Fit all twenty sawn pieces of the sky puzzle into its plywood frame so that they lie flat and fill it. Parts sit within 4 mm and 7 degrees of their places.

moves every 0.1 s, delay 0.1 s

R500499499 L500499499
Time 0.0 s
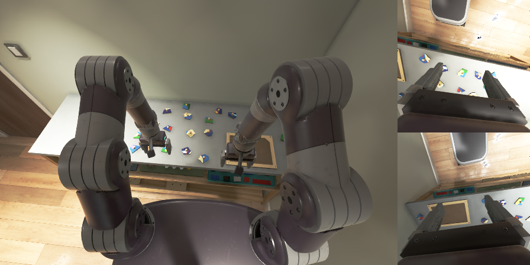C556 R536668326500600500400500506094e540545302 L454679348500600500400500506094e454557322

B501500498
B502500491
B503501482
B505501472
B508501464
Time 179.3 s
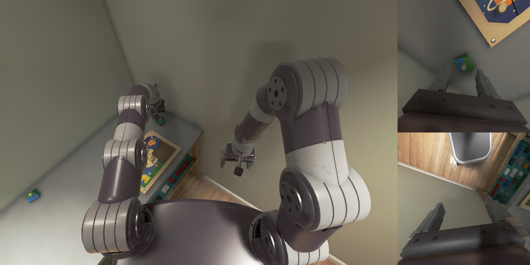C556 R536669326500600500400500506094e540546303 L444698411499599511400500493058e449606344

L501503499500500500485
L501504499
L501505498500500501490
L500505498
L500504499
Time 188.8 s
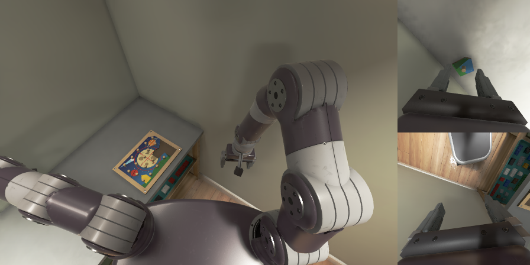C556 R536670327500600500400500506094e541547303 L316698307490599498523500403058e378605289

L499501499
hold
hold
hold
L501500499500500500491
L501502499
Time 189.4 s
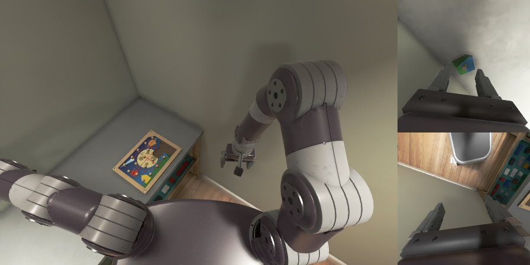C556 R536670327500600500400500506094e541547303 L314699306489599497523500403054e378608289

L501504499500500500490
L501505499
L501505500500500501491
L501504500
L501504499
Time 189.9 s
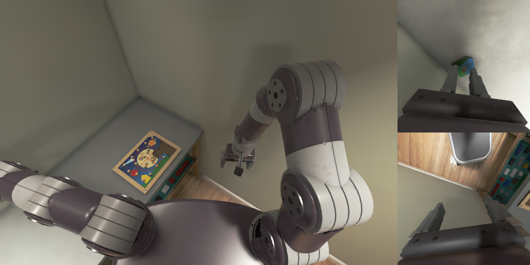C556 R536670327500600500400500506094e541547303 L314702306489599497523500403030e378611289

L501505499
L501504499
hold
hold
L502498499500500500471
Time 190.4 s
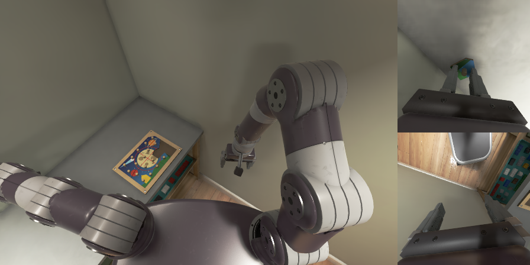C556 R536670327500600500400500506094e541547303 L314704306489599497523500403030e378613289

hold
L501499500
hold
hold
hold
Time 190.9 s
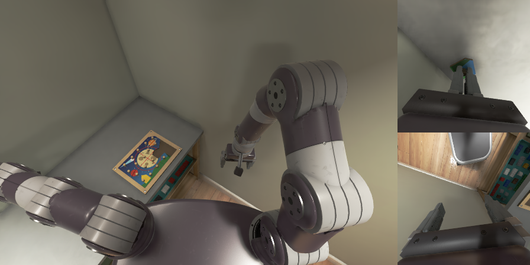C556 R536670327500600500400500506094e541547303 L314704306489599497523499403011e378613289

L501495499
L503491500501501500500
L509483502501504500500
L517476505500509500500
L530476511499518500500
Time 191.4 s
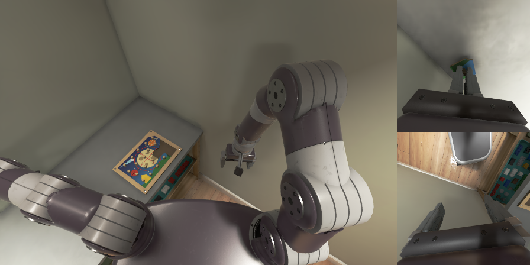C556 R536670327500600500400500506094e541547303 L317700307488599498519501402011e379607290

L544482516499526499500
L554489520499532499500
L560493522499536499500
L564494523499537499500
L564494524499538499500
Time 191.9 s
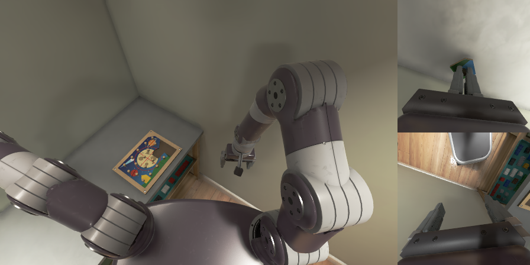C556 R536670327500600500400500506094e541547303 L346693319488599503459498409011e388578298

L564494525499538499500
L564495525498538499500
L565496525498538500500
L565496524498538500500
L564497524498538500500
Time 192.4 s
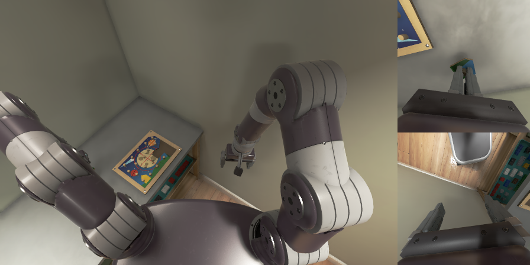C556 R536670327500600500400500506094e540547303 L376691331491599507413495451011e400570308

L564499524498538500500
L564501524498538500500
L565502523498538500500
L566504523498538500500
L567505523498538500500
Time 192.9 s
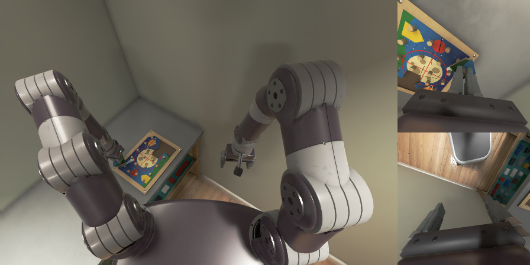C556 R536670326500600500400500506094e540547303 L413691345495600507404494526011e424567324

L567505523499538500500
L566505522499538500500
Re500500499 L565505522498538500500e547506521
L562504521498536500500
L555504518499531499500
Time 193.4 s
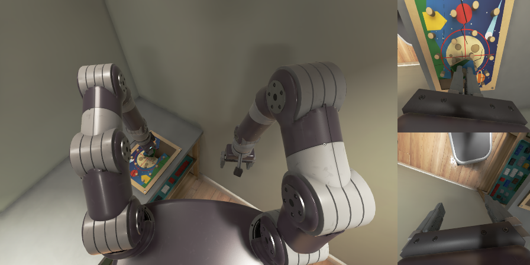C556 R536671326500600500400500506094e540548303 L443694356498600505437495578011e443570332

L546504515500526497500
L534507511500519494500
L523510507500512492500
L513509504501506493500
L505505503501503495500
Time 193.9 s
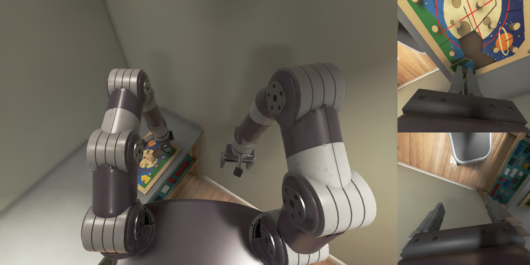C556 R536671326500600500400500506094e540548303 L461699362508600504469499595011e456575336

hold
L501500500
hold
hold
hold
L500500499
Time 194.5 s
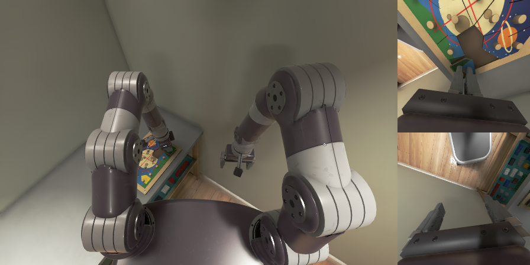C556 R536671326500600500400500506094e540548303 L462700362511599504471499596011e455577336

L500501499
L500501499
hold
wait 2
L500500498
L499502498500499500500
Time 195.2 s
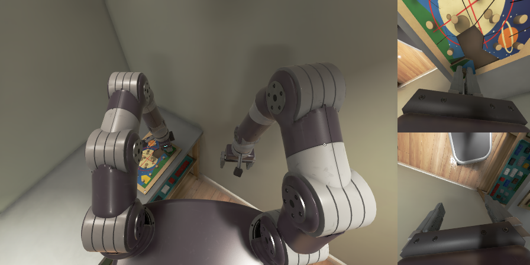C556 R536671326500600500400500506094e540548303 L462700362511599504471499596011e455578336

L499502499
L499502499
L500502499
L500502499
L501502499
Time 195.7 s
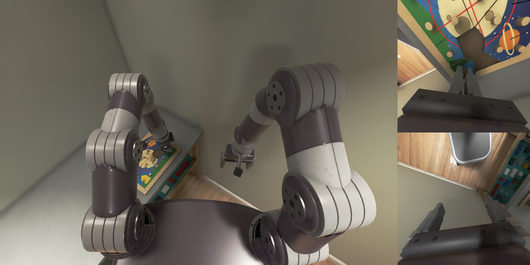C556 R536671326500600500400500506094e540548303 L462702362511599504470499595011e455579337

L501502499
L501502498
L501502498
L501502499
L501502499
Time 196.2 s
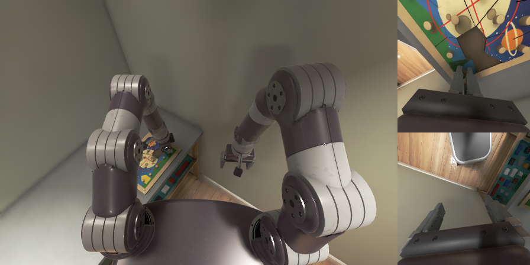C556 R536671326500600500400500506094e540548303 L462704362511599504470499595011e456581337

L500503499
L500503499
hold
L500502499
hold
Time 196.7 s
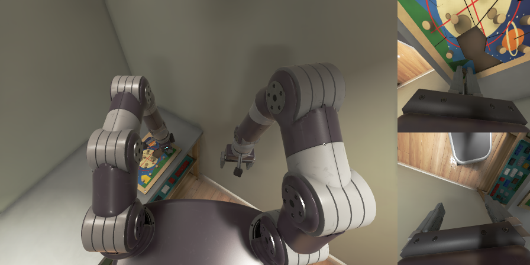C556 R536671327500600500400500506094e540548303 L462704362511599504470499595011e455581338

hold
L500499499500500500515
L500499499500500500510
hold
hold
hold
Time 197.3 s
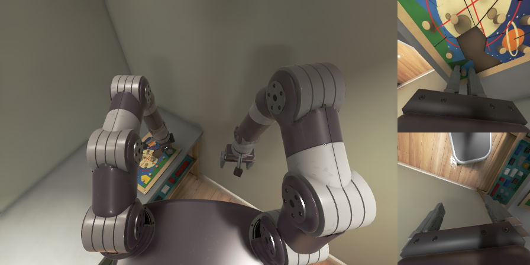C556 R536671326500600500400500506094e540548303 L462704362511599504470499595021e455581337

L500497499
L500494499
L500486499
L501480499
L501482499
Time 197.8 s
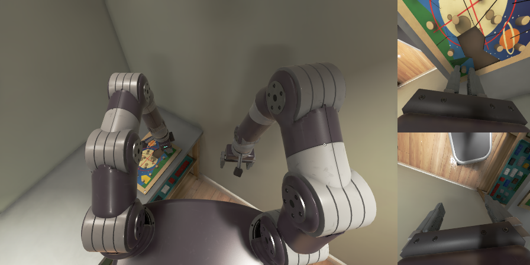C556 R536671326500600500400500506094e540548303 L462699362511599504470499595021e455576336

L500488498
hold
hold
hold
hold
B499500500
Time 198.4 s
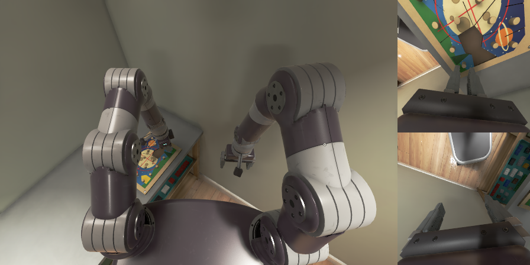C556 R536671326500600500400500506094e540548303 L462696362511599504470499595021e455574335

B491497500
B477493499
B462489498
B453487497
B453486498
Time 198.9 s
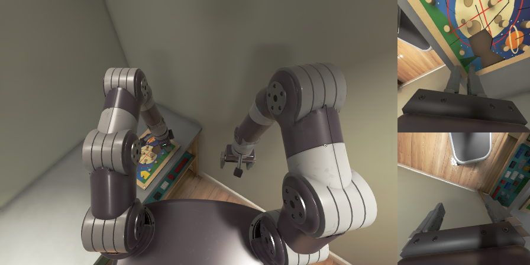C556 R536671325500600500400500506094e541547297 L462696360511599504470500595021e456573330

B460488498
L500502504 B473492499
hold
hold
hold
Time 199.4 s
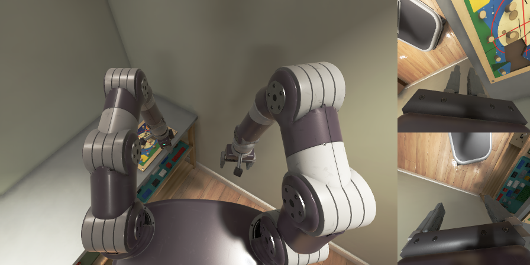C555 R535671328500600501400500506094e539548305 L462695363511599505470499595021e455574337

hold
hold
hold
hold
hold
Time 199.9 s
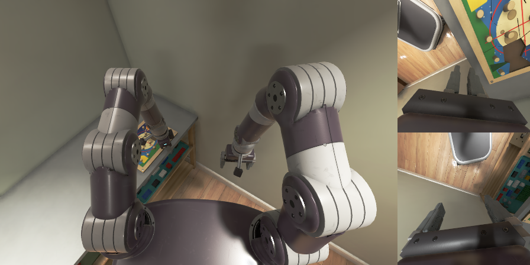C556 R536671326500600500400500506094e540548303 L462696362511599504470499595021e455574335

hold
hold
L497499496500499503513
L493499493500498506525
L484500484500494507500
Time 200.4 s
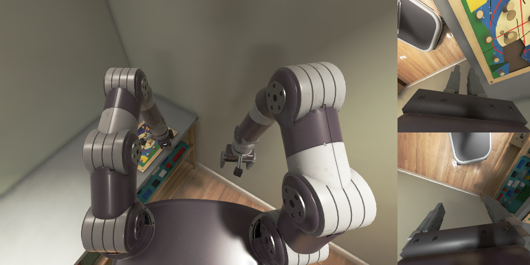C556 R536671326500600500400500506094e540548303 L461696361508600504469499595037e456573335

L475500474500490507512
L466498463499486504500
L459497453499482501500
L455496449499480500500
L453495447498480500500
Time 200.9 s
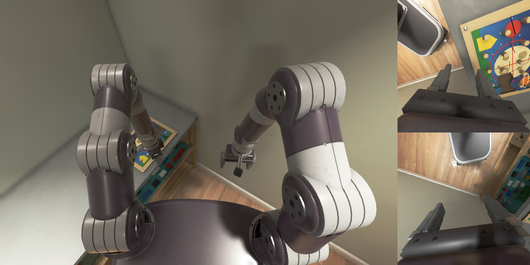C556 R536671326500600500400500506094e540548303 L445695343500600504447497585058e443568331

L454495447498480500500
L455494446497480500500
L455494446497480500500
L455495446497480500500
L455497446498479500500
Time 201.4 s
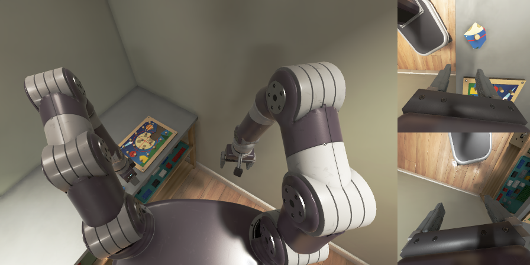C556 R536671326500600500400500506094e540548303 L420693316501600501420501560058e414565316

L455498445498479499500
L456499446498480499500
L456500446498480500500
L456501446498480500500
L456502446499480500500
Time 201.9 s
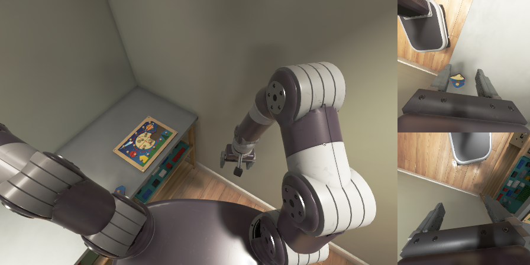C556 R536671327500600500400500506094e541548303 L399692290504600500405504529058e395565291

L456504447499480501500
L457505448500479501500
L455503448500479501500
L455503446499480502500
L457504444499480502500
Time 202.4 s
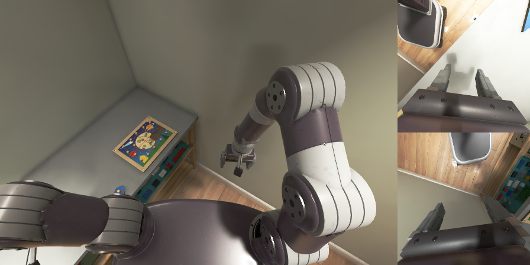C556 R536671327500600500400500506094e541548303 L375695262505600501400505492058e386569262

L458503446499481502500
L460502450498482503500
L464501455498484503500
L472503465498487502500
L481506475499491501500
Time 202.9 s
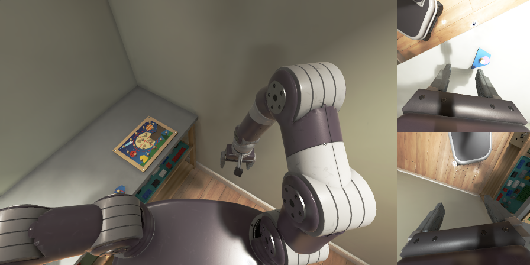C556 R536671327500600500400500506094e541548304 L353697235501600501409502459058e384578243

L488506485499495501500
L494505493
L498502498499499501500
hold
hold
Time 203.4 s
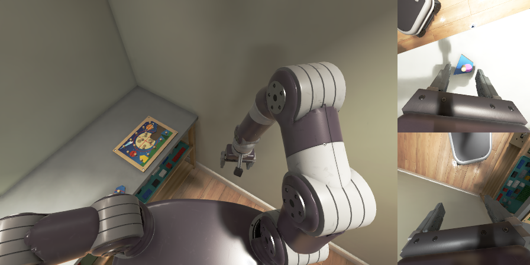C556 R536671327500600500400500506094e541548304 L347700227501600500413501451058e383584240

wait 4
L501499501
hold
hold
hold
L501500500500500500490
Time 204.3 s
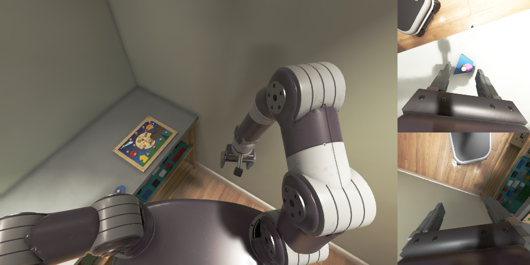C556 R536671327500600500400500506094e541548304 L347700227500600500413500451058e383584240

L501503500
L501505500500500500482
L500505500
L500504500500500501490
L501504500
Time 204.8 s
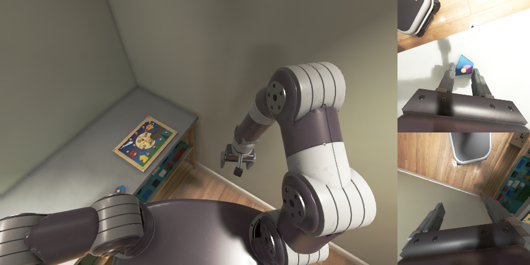C556 R536671327500600500400500506094e541548304 L347702227500600500413500451029e382586240

L502505500
L501505500
L500503500
hold
L501499500
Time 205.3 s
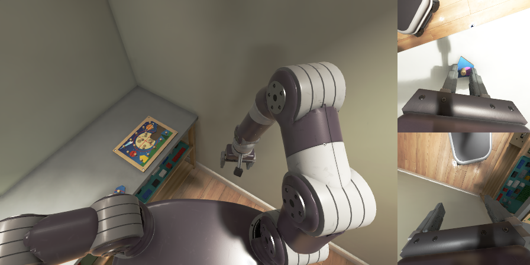C556 R536671327500600500400500506094e541548304 L347705227500600500413500451029e382588239

L501499500500500500471
hold
hold
hold
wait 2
L502496501
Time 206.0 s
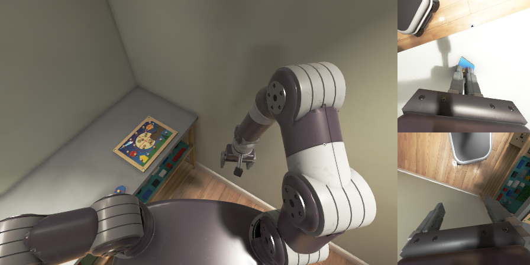C556 R536671327500600500400500506094e541548304 L347705227500600500413500451011e382588239

L503491503
L506482510500499500500
L512476519500498500500
L519479534500496500500
L526486546501495499500
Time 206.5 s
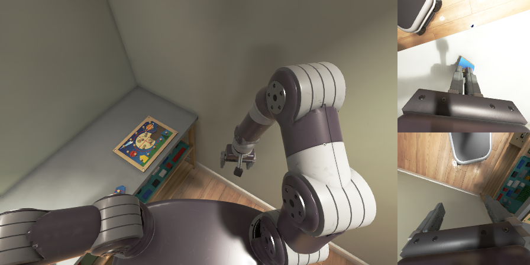C556 R536671327500600500400500506094e541548304 L351697233499600499414499448011e383580242

L531492554501494499500
L534495558501493499500
L536496560501493499500
L536495560501493499500
L537494560501493500500
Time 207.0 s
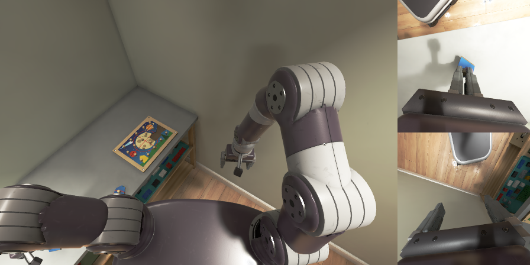C556 R536671327500600500400500506094e541548303 L367694263500600500421499438011e386570261

L537494560501493500500
L536495560501493499500
L534496560500493499500
L533495560500493499500
L533495561500494499500
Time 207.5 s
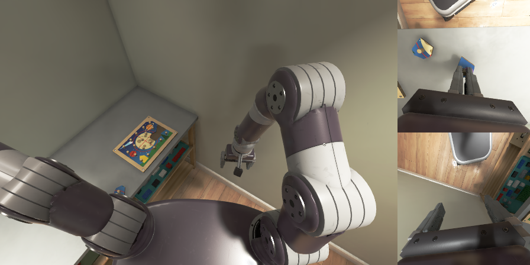C556 R536671327500600500400500506094e541548303 L387692295499600500430499428011e393565289

L532495562501494500500
L532496562501493500500
L532498563501493499500
L532499564501493499500
L531499564500493499500
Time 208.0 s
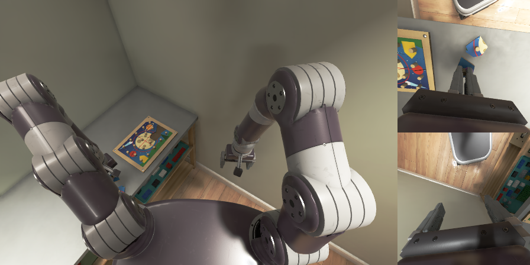C556 R536671327500600500400500506094e540548303 L406692326500600500440500420011e410565316

L532500565499493500500
L532501564500493501500
L535503562502493500500
L536503561502493499500
L536503561501493499500
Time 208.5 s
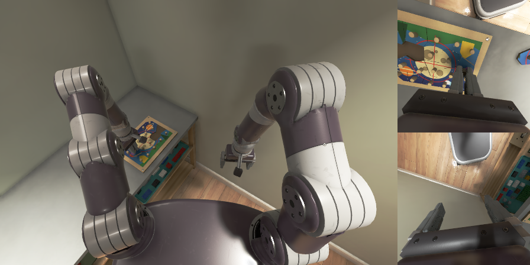C556 R536671326500600500400500506094e540548303 L423694360499600499451499413011e430571332

L535502560501493499500
L534501559501494500500
L530501551501495500500
L526503542502495500500
L519507531502496499500
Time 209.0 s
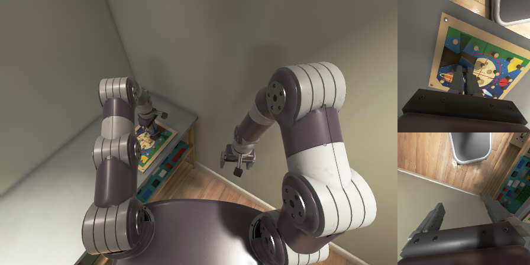C556 R536671326500600500400500506094e540548302 L441695391499600499462499407011e446589342

L513511520
L507510510501499500500
L503507503
hold
hold
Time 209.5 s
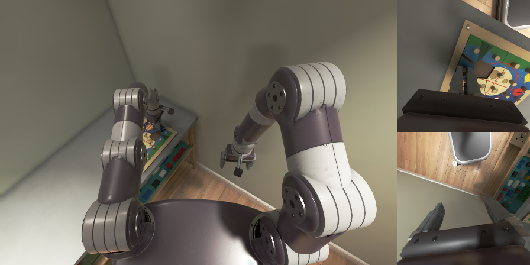C556 R536671326500600500400500506094e540548302 L445700397500600500464500407011e448598344

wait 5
L500500498
L500501498
L500501499
hold
hold
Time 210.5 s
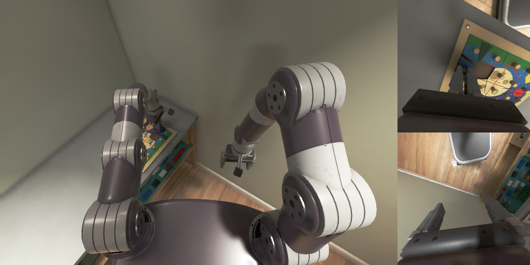C556 R536671326500600500400500506094e540548302 L444700397500600500464500407011e448598344

hold
L501500499
L502501498
L502502498
L501502499
L500503499
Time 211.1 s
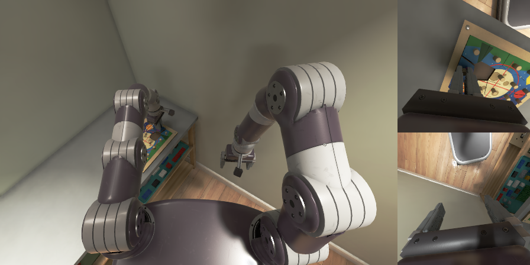C556 R536671326500600500400500506094e540548302 L445702397500600500464500407011e449599344

L500503499
L500503499
L500503500
L501502500
L501502500
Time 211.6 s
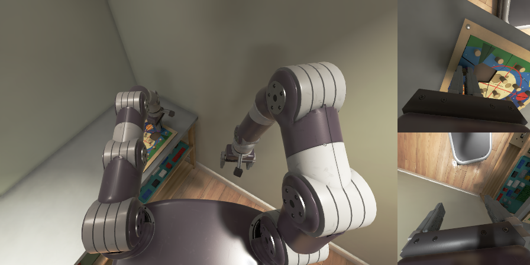C556 R536671326500600500400500506094e540548302 L445704397500600500464500407011e449601344

L500502499
L500503499
hold
hold
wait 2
L500499500500500500515
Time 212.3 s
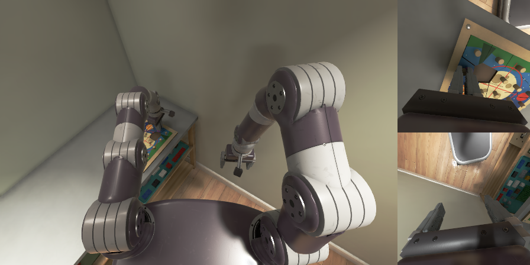C556 R536671327500600500400500506094e540548303 L445704397500600500464500407011e448602344

L500499500500500500510
hold
hold
hold
L501496498
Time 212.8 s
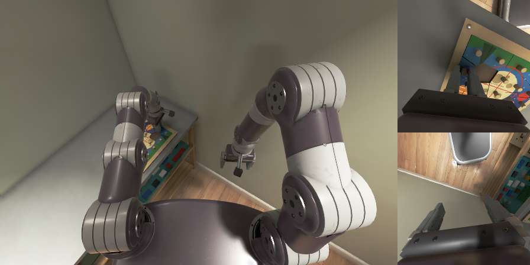C556 R536671326500600500400500506094e540548302 L445704397500600500464500407021e449602344

L500491497
L498483494
L495481486500501500504
L491485475500502500500
L485490462500503500508
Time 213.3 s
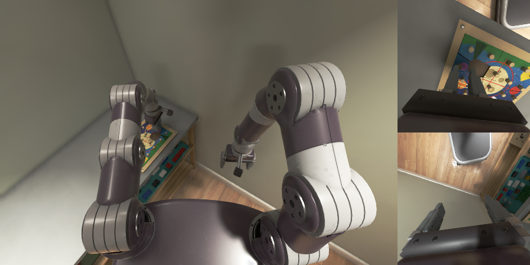C556 R536671326500600500400500506094e540548302 L443698393500600500463500407025e448594343

L480492451500504500500
L477492443499505500512
L476492439499505500500
L476494439499505500511
L476496440499505500500
